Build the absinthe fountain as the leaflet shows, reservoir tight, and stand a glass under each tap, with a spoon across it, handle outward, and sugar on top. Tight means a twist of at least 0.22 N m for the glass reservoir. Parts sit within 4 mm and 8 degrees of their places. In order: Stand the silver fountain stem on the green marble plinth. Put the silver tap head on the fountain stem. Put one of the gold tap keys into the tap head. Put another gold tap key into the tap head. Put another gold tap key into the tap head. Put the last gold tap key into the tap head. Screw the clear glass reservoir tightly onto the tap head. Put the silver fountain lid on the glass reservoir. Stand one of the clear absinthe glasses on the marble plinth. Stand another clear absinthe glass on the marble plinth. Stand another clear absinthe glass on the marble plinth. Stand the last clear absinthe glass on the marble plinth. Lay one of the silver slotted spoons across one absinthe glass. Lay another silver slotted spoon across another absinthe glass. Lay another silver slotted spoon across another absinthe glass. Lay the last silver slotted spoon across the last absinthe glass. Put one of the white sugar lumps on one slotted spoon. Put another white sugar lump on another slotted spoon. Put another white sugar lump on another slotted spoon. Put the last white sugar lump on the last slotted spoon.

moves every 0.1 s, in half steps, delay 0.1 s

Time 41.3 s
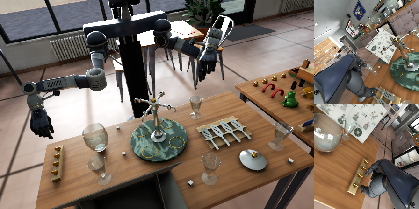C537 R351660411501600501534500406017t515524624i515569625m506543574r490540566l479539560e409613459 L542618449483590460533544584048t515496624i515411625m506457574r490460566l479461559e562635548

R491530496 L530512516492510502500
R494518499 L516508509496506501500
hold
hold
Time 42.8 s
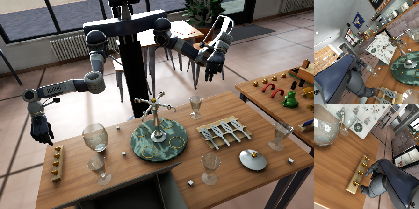C537 R349667409500600500533500406017t515524624i515569625m506543574r490540566l479539560e406617460 L550621452477586455538550577048t515496624i515411625m506457574r490460566l479461559e560639552

R502524502t501515497i501486497m500500498r500500498l500500498
R504542501t500505499i500496499m500500499r500500499l501500500
R504554501t501516496i502486496m500500498r500500498l500500498
R501552504t500494502i499507502m500500501r500500501l500500501e501522506
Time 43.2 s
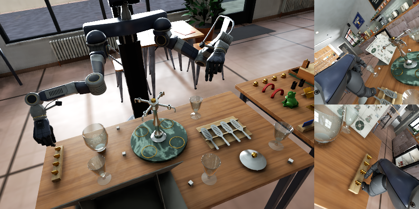C537 R349674409501600500534500406004t515533623i516560624m506543573r490540565l479539559e406620460 L550621452477586455538550577048t515496624i515411625m506457574r490460566l479461559e560639552

R499540504
R498524502t499490503
R500514502
hold
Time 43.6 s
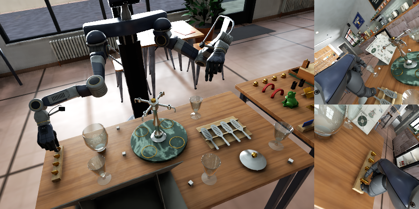C537 R349681409501600500534500406010t515529624i515566625m506543574r490540566l478539559e406624461 L550621452477586455538550577048t515496624i515411625m506457574r490460566l479461559e560639552

hold
hold
Rt500507500i500495500
hold
Rt500507500i500495500
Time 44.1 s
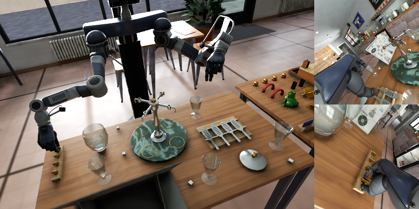C537 R349682409500600500534500406008t515530625i515564626m506543574r490540566l478539559e406625462 L550621452477586455538550577048t515496624i515411625m506457574r490460566l479461559e560639552

Rt500506500i500495500
Rt500505500i501495500
Rt500506500i501495500
Rt500506500i501494500
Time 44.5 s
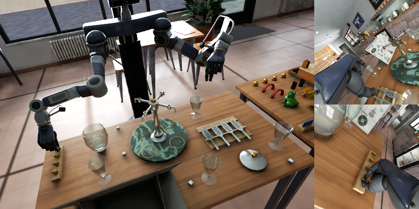C537 R349682409500600500533500406000t515537625i516558626m506543574r490540566l478539559e406625462 L550621452477586455538550577048t515496624i515411625m506457574r490460566l479461559e560639552

Rt500501499i500495500
Rt501507497i501494498
Rt501516494i502487494m500500497r500500498l501500498
Rt503525490i504480490r500500497
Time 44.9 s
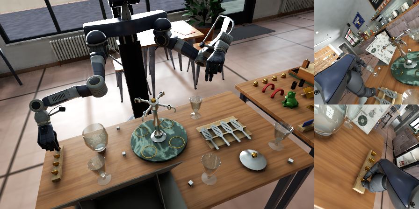C537 R349682409500600500533500406000t515539625i516555626m506543574r490540566l478539559e406625461 L550621452477586455538550577048t515496624i515411625m506457574r490460566l479461559e560639552

Rt503525490i504479490m500500497l501501497
Rt503523490m500500497r500500497
Ri504478490m500500497r500500497l501500498
Rm500500497l500500498
Rm500500497r500500497l500500498
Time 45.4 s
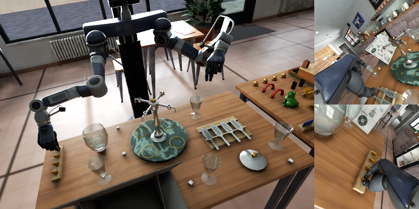C537 R349682409500600500533500406000t515541624i516556625m506544569r490540562l479540556e406625462 L550621452477586455538550577048t515496624i515411625m506457574r490460566l479461559e560639552

hold
R500498500m500500497r500501497l500501498
R500494502
R500486502m500500497r500501498l500501498
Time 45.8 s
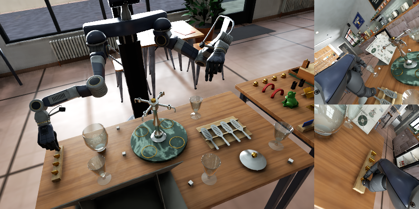C537 R349682409500600500533500406000t514541624i517556625m507544566r490540559l479540554e406625462 L550621452477586455538550577048t515496624i515411625m506457574r490460566l479461559e560639552

R500476500
R500466502
R503458505t504522491m500501499r499501499l500501499
R505448505e511472494
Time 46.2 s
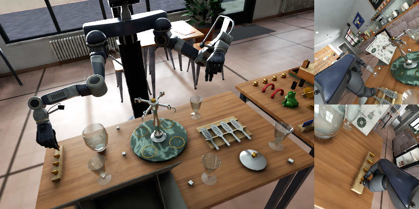C537 R350678409500600500533500406000t514541624i517556626m507544563r490541557l478541552e407623461 L550621452477586455538550577048t515496624i515411625m506457574r490460566l479461559e560639552

R511438506
R520428508t505522491r500502499
R530424508
R544430507e540466504
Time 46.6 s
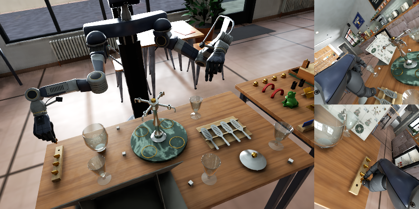C537 R352665410500600500533500406000t515541624i517556626m507545563r490542556l478542551e410617460 L550621452477586455538550577048t515496624i515411625m506457574r490460566l479461559e561640552

R558440502
R567446500
R575448498
R577450498e562476524
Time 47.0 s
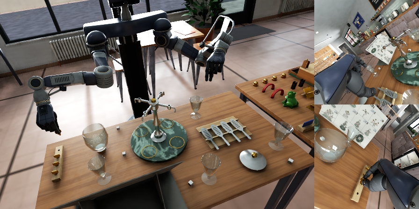C537 R364651411500600500533500406000t515541624i517556626m507545563r490543556l478542551e421611462 L550621452477586455538550577048t515496624i515411625m506457574r490460566l479461559e561640552

R576452500
R576454502
R576456502
R576456502e550482532
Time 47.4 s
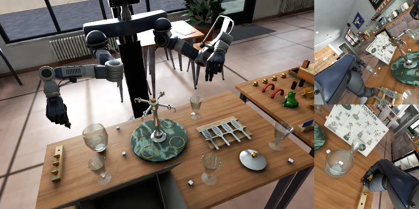C537 R381641410500600500533500406000t515541624i517556626m507545563r490543556l478542551e434607468 L550621452477586455538550577048t515496624i515411625m506457574r490460566l479461559e561639552

R574456503 Le500498498
R574456503e546484535
R576458502
R576452502
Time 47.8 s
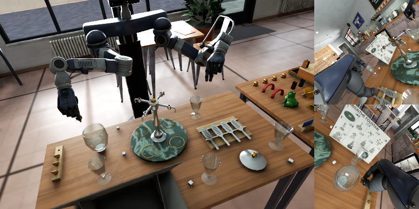C537 R398631410500600500533500406000t515541624i517556626m507545563r490543556l478542551e445604475 L550622452477586455538550577048t515496624i515411625m506457574r490460566l479461559e560639552

R577456504t506522490
R578456502e534484536
R580462501 Le503502495
R582472501e530492536
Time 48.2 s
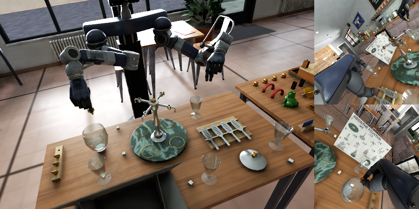C537 R416621410500600500533500406000t515541624i517556626m507545563r490543556l478542551e453600483 L550621452477586455538550577048t515496624i515411625m506457574r490460566l479461559e560638552

R584480502 Le505504493
R586480502e526498537
R585488504
R585486504
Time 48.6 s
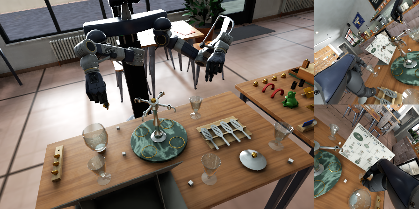C537 R432617411500600500533500406000t516541624i517556626m507545563r490543556l478542551e459600491 L550622453477586455538550577048t515496624i515411625m506457574r490460566l479461559e560639552

R587492504
R588488502e514498528
R588488502
R588488502
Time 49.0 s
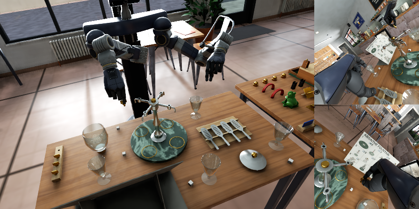C537 R454614411500600500533500406000t516541624i517556626m507545563r490543556l478542551e463600498 L550621452477586455538550577048t515496624i515411625m506457574r490460566l479461559e560639552

R586488502
R584492500e504492509
R584494500
R579496504
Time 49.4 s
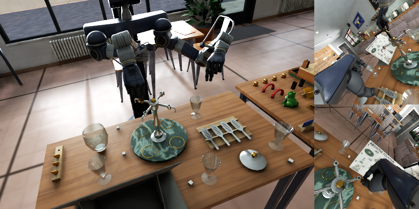C537 R474612411500600500533500406000t516541624i517556626m507545563r490543556l478542551e464599501 L550621452477586455538550577048t515496624i515411625m506457574r490460566l479461559e561640551

R573502507
R564508511
R556514515
R546518515e504504511
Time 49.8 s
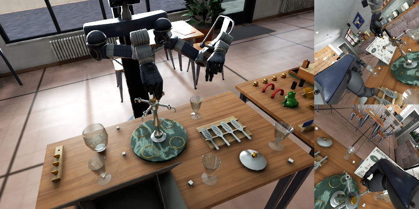C537 R490613412500600500533500406000t516541624i517556626m507545563r490543556l478542551e465599501 L550621452477586455538550577048t515496624i515411625m506457574r490460566l479461559e560640552

R536520515
R523518511
R512514508
R505508503
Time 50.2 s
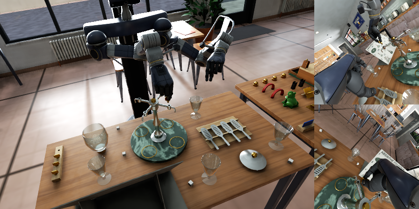C537 R499617414500600500533500406000t516541624i517556626m507545563r490543556l478542551e466600504 L550621452477586455538550577048t515496624i515411625m506457574r490460566l479461559e560640552

hold
hold
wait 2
Rt506521491
R494498501
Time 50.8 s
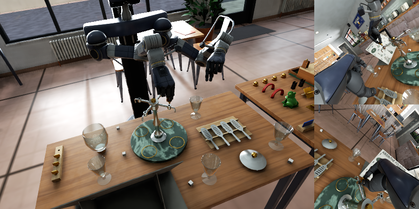C537 R500618415500600500533500406000t516541624i517556626m507545563r490543556l478542551e466601504 L550621452477586455538550577048t515496624i515411625m506457574r490460566l479461559e560639552

hold
hold
hold
R495500503496502499500
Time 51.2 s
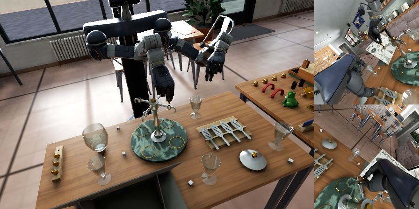C537 R500618415500600500533500406000t517541624i517556626m507545563r490543556l478542551e466601504 L550621452477586455538550577048t515496624i515411625m506457574r490460566l479461559e560640552

R493502504493504497500
R493504506493504497500
R495504503492504500500
R495504503492504500500
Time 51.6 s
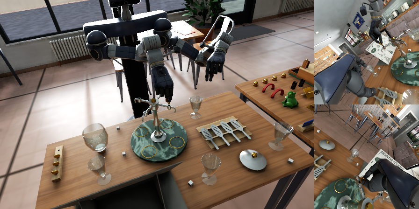C537 R499619415502600496531496405000t517541624i517556626m507545563r490543556l478542551e467604507 L550621452477586455538550577048t515496624i515411625m506457574r490460566l479461559e560640552

R495502503493504497500
hold
hold
hold
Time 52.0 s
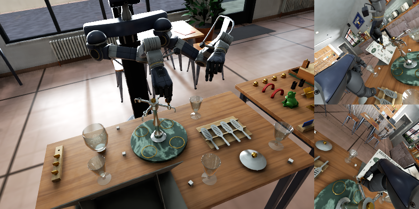C537 R499620415502600492529492405000t517541624i517556626m507545563r490543556l478542551e468607509 L550621452477586455538550577048t515496624i515411625m506457574r490460566l479461559e560640552

R498500502
R500500502
hold
R498500500
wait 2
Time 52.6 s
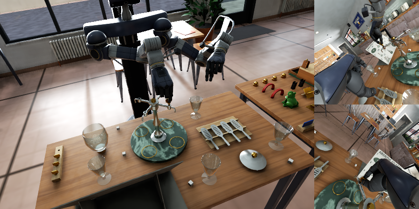C537 R499620415502600492529492405000t517541624i517556626m507545563r490543556l478542551e468607509 L550621452477586455538550577048t515496624i515411625m506457574r490460566l479461559e560640552

hold
R497500503
R497502505
Rt503521491i503477489
R498504502
R498504500
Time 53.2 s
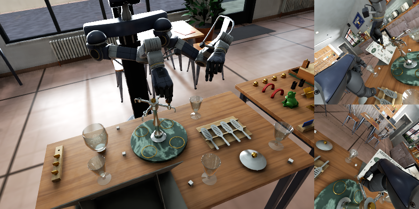C537 R499621415502600492529492405000t517541624i517556626m507545563r490543556l478542551e468607510 L550621452477586455538550577048t515496624i515411625m506457574r490460566l479461559e560640552

R498504500
hold
hold
hold
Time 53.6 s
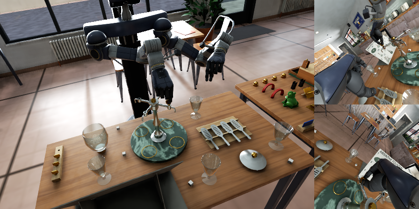C537 R499622415502600492529492405000t516541624i517556625m507545563r490543556l478542551e468608509 L550621452477586455538550577048t515496624i515411625m506457574r490460566l479461559e560640552

R498504502
R498506502
R497508503
R496508501
R496508501
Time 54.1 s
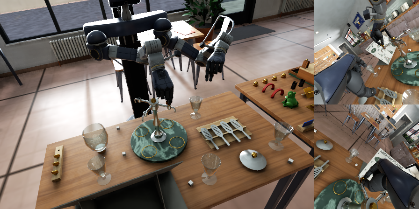C537 R499623415502600492529492405000t516541624i517556625m507545563r490543556l478542551e468609510 L550621452477586455538550577048t515496624i515411625m506457574r490460566l479461559e560639552

R496506501
hold
hold
hold
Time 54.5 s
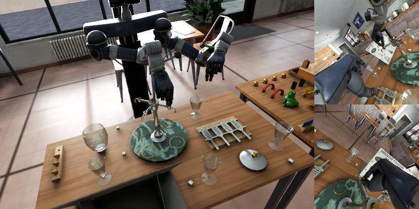C537 R500624415502600492529491405000t516541624i517556625m507545563r490543556l478542551e468610510 L550621452477586455538550577048t515496624i515411625m506457574r490460566l479461559e560639552

Rt502511496i502488495
R497500503t499500500i500499500
Rt500498500i500501500
Rt500497500i499502500
Rt500496500i499503499
R496498501t500490500i499507499m500500502r500499502l500499501
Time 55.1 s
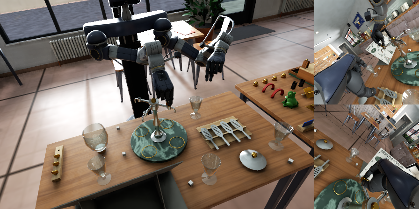C537 R500624415502600492529492405000t516539624i517558626m507545563r490543556l478542551e468610510 L550621452477586455538550577048t515496624i515411625m506457574r490460566l479461559e560640551

Rt499487500i499510500m500497504r500496504l501498505
Rt499491500i499506500m500499507r500499505l500499503
Rm500500504r500499503l501499506
Rm500500503r500501504l500499504
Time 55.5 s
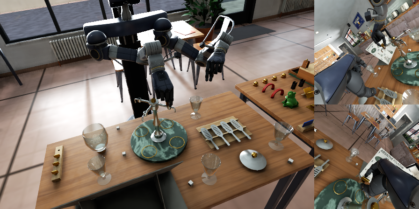C537 R499624415502600492529492405012t515528624i515567625m507543567r490541559l478540554e468610510 L550621452477586455538550577048t515496624i515411625m506457574r490460566l479461559e560640551

R498490502i500499500m500500502
R496480501r500501503l500499502
R494466501m500500502r500500502
R488456501m500500502
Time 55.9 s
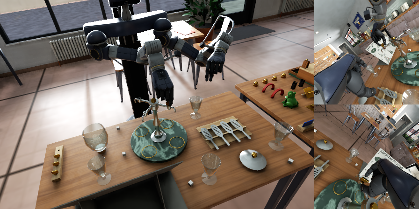C537 R499622415502600492529492405013t515527624i515567625m507543570r490542563l478539558e468609510 L550621452477586455538550577048t515496624i515411625m506457574r490460566l479461559e560639552

R475458499m500500502r500499501e499472494
R461466498m500500502r500499501
R442478496m499500502
R423490492m499501502r500499501
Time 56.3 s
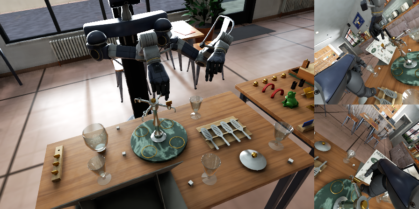C537 R496615415502600492529492405013t515527624i515567625m507543572r490541565l478539559e468603508 L550621452477586455538550577048t515496624i515411625m506457574r490460566l479461559e561640551

R414502490
R412508490m500501501e496506491
R412510490
R412510488
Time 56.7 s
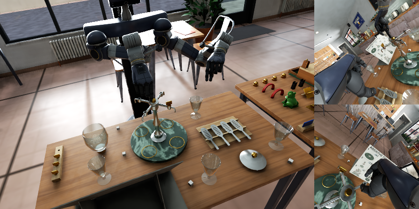C537 R478614412503600492529491405013t515527624i515567625m506543574r490540566l478539559e467604507 L550621452477586455538550577048t515496624i515411625m506457574r490460566l479461559e561640551

R411508486e490498473
R409504487
R408504489
R410506489
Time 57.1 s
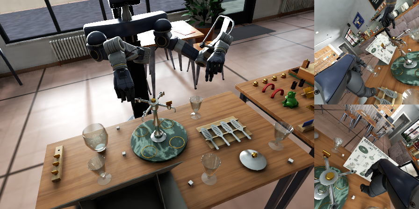C537 R459616409503600492529491405013t515527624i515567625m506544574r490540566l478539559e465604502 L550621452477586455538550577048t515496624i515411625m506457574r490460566l479461559e561640551

R410508491e482492465
R410506491
R408504491
R409508493
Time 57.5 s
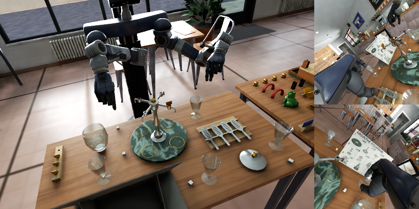C537 R439617407503600492529491405013t515527624i515567625m506544574r490540566l478539559e461603494 L550621452477586455538550577048t515496624i515411625m506457574r490460566l479461559e561640551

R410514493e471494459
R413522494
R417530493
R418538491
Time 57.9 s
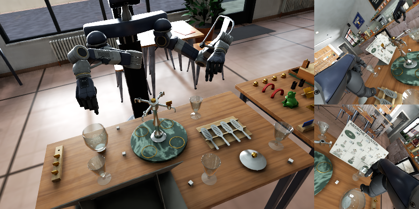C537 R420621405503600492529492405013t515527624i515567625m506544574r490540566l478539559e455602485 L550621452477586455538550577048t515496624i515411625m506457574r490460566l479461559e561640551

R419542493e463510463
R419542495 Le498494500
R419540495
R417542493
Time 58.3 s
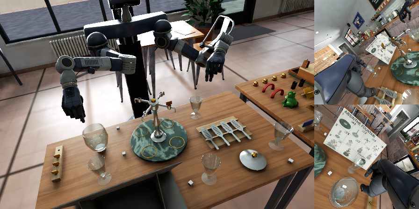C537 R403630403503600492529492405013t515527624i515567625m506544574r490540566l478539559e447604477 L550621452477586455538550577048t515496624i515411625m506457574r490460566l479461559e561640551

R419548495
R423546494
R423544494
R421542494
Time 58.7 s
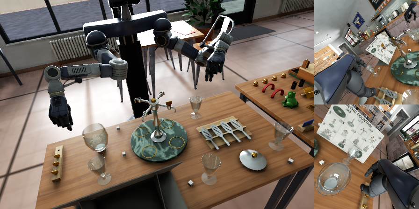C537 R388638402503600492529492405013t515527624i515567625m506544574r490540566l478539559e436607469 L550621452477586455538550577048t515496624i515411625m506457574r490460566l479461559e561639552

R421542492
R423544492e440514476
R427544491
R433548494
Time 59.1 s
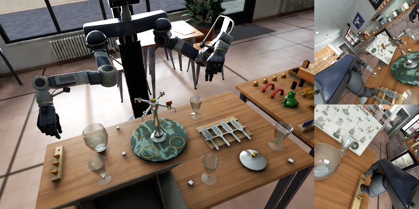C537 R371648400503600492529492405013t515527624i515567625m506544574r490540566l478539559e422611463 L550621452477586455538550577048t515496624i515411625m506457574r490460566l479461559e561639552

R443556494
R456564493e460526496
R469570496
R481572498
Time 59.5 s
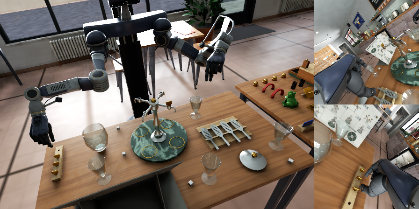C537 R357660398503600492529492405013t515527624i515567625m506544574r490540566l478539559e411616460 L550621452477586455538550577048t515496624i515411625m506457574r490460566l479461559e561639552

R487568499
R492558500e491524504
R496548501
R498536502
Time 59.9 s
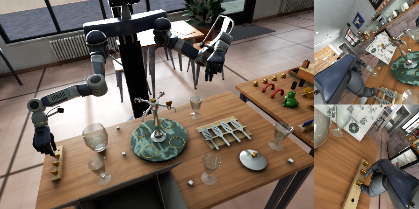C537 R353676397503600492529492405013t515527624i515567625m506544574r490540566l478539559e407623461 L550621452477586455538550577048t515496624i515411625m506457574r490460566l479461559e561639552

R498524502
R498514502
hold
hold
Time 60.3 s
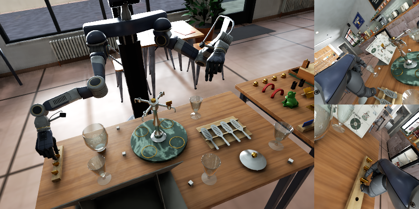C537 R353682397503600492529492405013t515527624i515567625m506544574r490540566l478539559e406626462 L550621452477586455538550577048t515496624i515411625m506457574r490460566l479461559e561639552

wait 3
R502500502
hold
hold
R498498502
